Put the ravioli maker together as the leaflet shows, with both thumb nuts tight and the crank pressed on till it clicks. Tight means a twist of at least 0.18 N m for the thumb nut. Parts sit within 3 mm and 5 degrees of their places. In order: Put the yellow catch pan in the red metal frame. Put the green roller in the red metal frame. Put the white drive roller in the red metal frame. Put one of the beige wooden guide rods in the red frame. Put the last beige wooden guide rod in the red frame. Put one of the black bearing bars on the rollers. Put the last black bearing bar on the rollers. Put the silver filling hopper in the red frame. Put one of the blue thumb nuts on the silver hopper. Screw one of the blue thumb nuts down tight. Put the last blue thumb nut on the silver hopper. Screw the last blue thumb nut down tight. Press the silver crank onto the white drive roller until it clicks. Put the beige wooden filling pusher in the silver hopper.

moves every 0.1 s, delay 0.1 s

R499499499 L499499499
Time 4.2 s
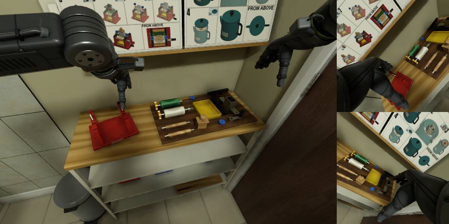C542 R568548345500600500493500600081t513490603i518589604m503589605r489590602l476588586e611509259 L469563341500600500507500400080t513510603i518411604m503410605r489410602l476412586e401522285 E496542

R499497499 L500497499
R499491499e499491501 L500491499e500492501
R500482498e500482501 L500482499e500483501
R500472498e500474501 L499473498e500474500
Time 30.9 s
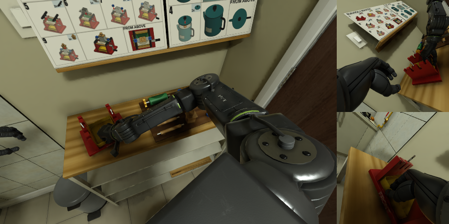C550 R433644333478597511410476536000t520536603i518549607m504545604r489537600l477541591e532581342 L385603307516589543468545417019t512477604i518444605m503445605r490444602l477442592e381564198 E462550

Rt493481501i500516496m500514501r499518502l500518501
Rt494477501i500518495m500515501r499523502l500522500
Rt496480500i500517498m500516501r500522501l499518500
Rt499484500i500513501m500517500r501516501l500517499
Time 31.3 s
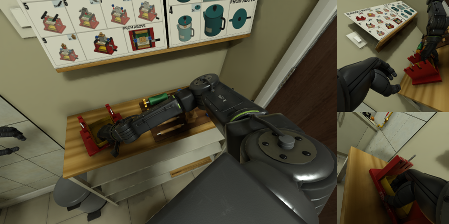C550 R434644333479597511410476536034t514516604i517566604m504560605r488559602l476562592e532581342 L385603307516589542468545417019t512477604i518444605m503445605r490444602l477442592e381564198 E462550

Ri500507502r502513500l501511499
Rt500495500
hold
Ri500499500l500501500
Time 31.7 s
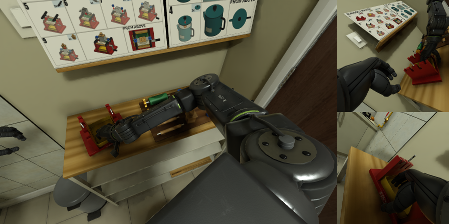C550 R434644333478597511410476536058t513504604i517575606m504574605r490575602l477575591e532581342 L385603307516589542468545417019t512477604i518444605m503445605r490444602l477442592e381564198 E462550

Rl500501500
hold
R501499499
R501490499
R501474499
R502456502500501500500
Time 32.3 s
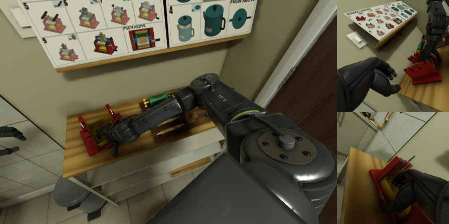C550 R434643333479597511410476536058t513504604i517575606m504575605r490575602l477576591e532581342 L385603307516589542468545417019t512477604i518444605m503445605r490444602l477442592e381564198 E462550

R505442506499502500500e507464511
R513439513498505499500e514459511
R524443523497509498500e523460509
R534454532497513497500e532466506
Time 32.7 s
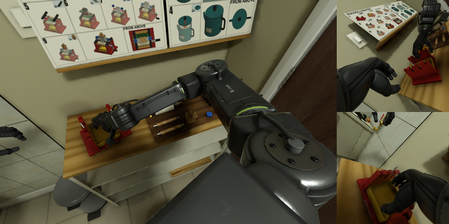C550 R436625336479597511411477540058t513504604i517574606m504575605r490575602l477576591e535571345 L385603307516589543468546417019t512477604i518444605m503445605r490444602l477442592e381564198 E462550

R541465540496516496500
R545476545495518496500
R547487549495519495500
R547496552495519495500
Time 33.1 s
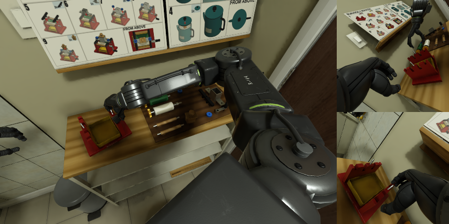C550 R449614349485598509419482556058t513504604i517574606m504575605r490575602l477576591e546561347 L385604307516589543468546417019t512477604i518444605m503445605r490444602l477442592e381564198 E462550

R547504554496519495500e530493495
R547510555496519496500e524495495
R546515555496519496500
R544518554496519496500
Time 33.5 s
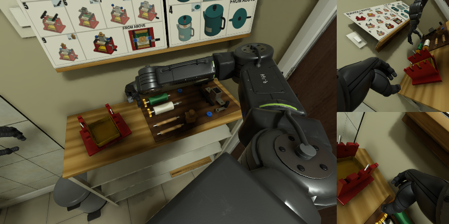C550 R465614368492599506433490574058t513504604i517574606m504575605r490575602l477576591e558558345 L385603307516589542468545417019t512477604i518444605m503445605r490444602l477442592e381563198 E462550

R542519553496518496500
R538522552496517496500
R534524551496516496500
R526524544497513497500e490505502
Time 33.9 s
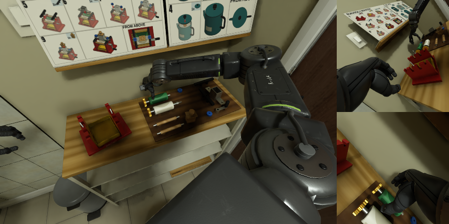C550 R479621386497600502450497586058t513504604i517574606m504575605r490575602l477576591e562558344 L384602307516589542468545417019t512477604i518444605m503445605r490444602l477442592e380563198 E462550

R516522533499508498500
R507517520500504499500
R502511509501502499500
R500505503
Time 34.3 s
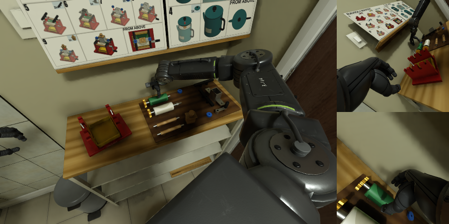C550 R484630397500600499458501591058t513504604i517574606m504575605r490575602l477576591e559562344 L385604307516589542468545417019t512477604i518444605m503445605r490444602l477442592e381564198 E462550

hold
hold
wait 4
R499499498
hold
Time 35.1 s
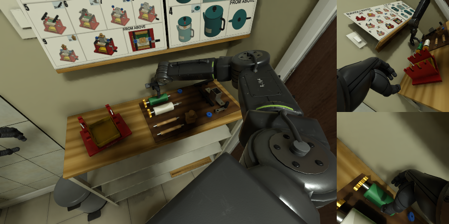C550 R484631398500600500459500591058t513504604i517574606m504575605r490575602l477576591e558563344 L385604307516589542468545417019t512477604i518444605m503445605r490444602l477442592e381564198 E462550

hold
hold
hold
R501510499
R502521499
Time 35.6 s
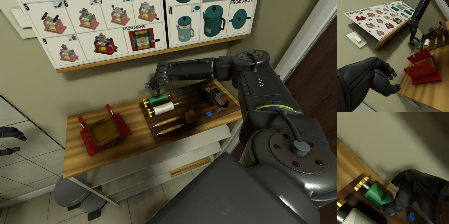C550 R484631397500600500459500591058t513504604i517574606m504575605r490575602l477576591e558563344 L385604307516589542468545417019t512477604i518444605m503445605r490444602l477442592e381564198 E462550

R502530499
R502531499500500501500
R502527499
R501520499
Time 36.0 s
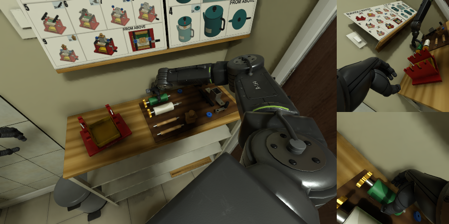C550 R484639397500600500459500591058t513504604i517574606m504575605r490575602l477576591e557566344 L385604307516589542468545417019t512477604i518444605m503445605r490444602l477442592e381564198 E462550

R501512499
R501505499
hold
hold
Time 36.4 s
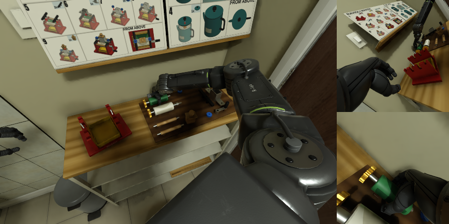C550 R484645397500600500459500591058t513504604i517574606m504575605r490575602l477576591e555569344 L385604307516589542468545417019t512477604i518444605m503445605r490444602l477442592e381564198 E462550

Rt500504500i500498500m500497500r500498500l500497500
Rt500506500i500496500m500495500r500495500l500495500
Rl500495500
Rt500505500i501496500m499495500r500495500l500495500
Rt500505500i501496500m499495500r500495500l500494500
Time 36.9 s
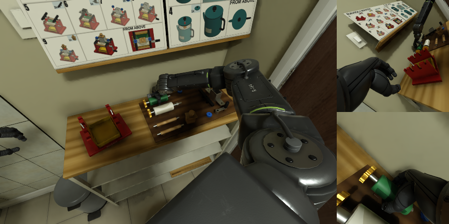C550 R484645397500600500459500591050t513509604i517571605m504570605r490571602l477571591e555569344 L385604307516589542468545417019t512477604i518444605m503445605r490444602l477442592e381564198 E462550

Ri500495500m500495500r500495500l500494500
Rt500504500i500495500m500495500r500495500l500494500
Rt500499500i500495500m500501500r500495500l500494500
Ri500495500m500501500r500500499l500495500
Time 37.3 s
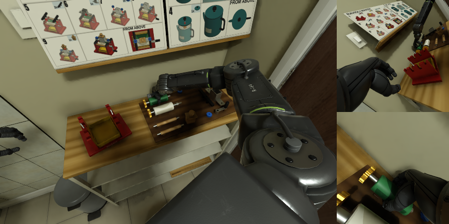C550 R484645397500600500459500591041t513512604i518566606m503566605r490566602l477564591e555569344 L385604307516589542468545417019t512477604i518444605m503445605r490444602l477442592e381564198 E462550

Rt500508499m500498499r500499500l500499500
R501498498t502525495i499490498m500493499r500497499
R501489497t503539487i499482495m500489498r500495499l500499500
R501477496t504540485i499479494m501489498r500494499l500497500e506487501
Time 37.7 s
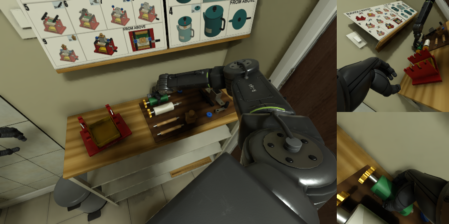C550 R484645397500600500458500591039t513513604i518564606m503565605r490565602l477562592e555569344 L385604307516589542468545417019t512477604i518444605m503445605r490444602l477442592e381564197 E462550

R501462489500500500500t503540484i500476493m501487497
R500452481500499500500l501497500
R491447472500498500500r501494499l501497500
R479448466500497500500t501540483
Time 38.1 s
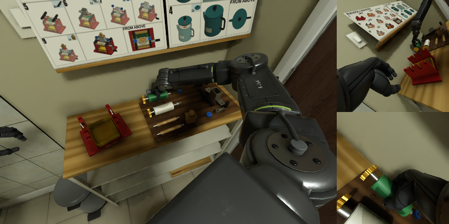C550 R484635394500600500458500591036t515515604i518564606m503564605r489564602l477561592e560564344 L385603307516589542468545417019t512477604i518444605m503445605r490444602l477442592e381564197 E462550

R466454463499496500500
R457460463499496499500e474486508
R450466463499495499500e465488509
R447469463500495500500e458489509
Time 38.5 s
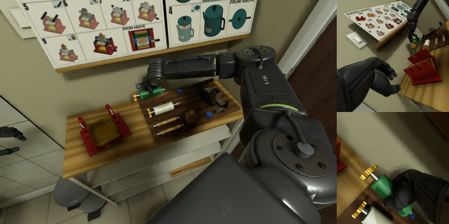C550 R473617382500600500455500589036t515515605i518564605m503564605r490564602l477560592e555557345 L384603307516589542468545417019t512477604i518444605m503445605r490444602l477442592e381564198 E462550

R445472463500495500500e454491507
R445474464500495500500e451492505
R444477465500495500500t500540483m500487496l501498500e448492502
R443481466500495500500e445493499
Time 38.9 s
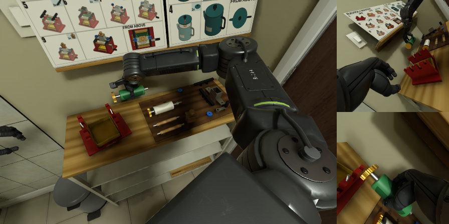C550 R454608370500600500450500586036t515515605i518564605m503564605r490564602l477560592e540554347 L385603307516589542468545417019t512477604i518444605m503445605r490444602l477442592e381563197 E462550

R441483467500494501500e443492495
R441486467500494501500e443486492
R445492469500495500500t499540483e443488488
R451501472500496500500e448495486
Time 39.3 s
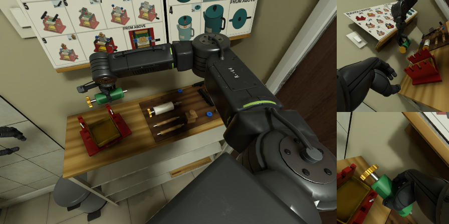C550 R437604360500600500445500583036t515515605i518564605m503564605r490564602l477560592e526552346 L385603307516589542468545417019t512477604i518444605m503445605r490444602l477442592e381564197 E462550

R463518479500497501500e460509488
R475530486500497501500e473517491 Le500499502
R489536492e483520494
R497535497
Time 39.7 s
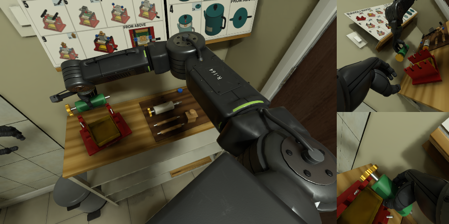C550 R422607352501600499441501581036t514515604i518564605m503564605r490564602l477560592e512552342 L385603307516589543468546417019t512477604i518444605m503445605r490444602l477442592e381563198 E462550

R501524499
R502513499
R503505500
hold
